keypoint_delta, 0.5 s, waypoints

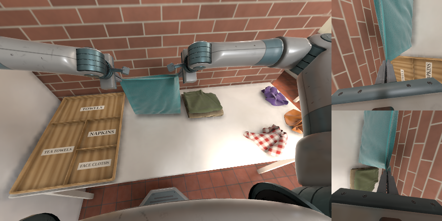R 81 374 552, -10 72 68, -9 -69 72, 3. L -242 374 511, -8 72 69, 9 69 -72, 3. Base. Head -7 51. Camera 1570, 0 78 63, 100 0 0

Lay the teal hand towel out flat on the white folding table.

R516637379507527458508540457 L514641381504527457504540455 B500500500
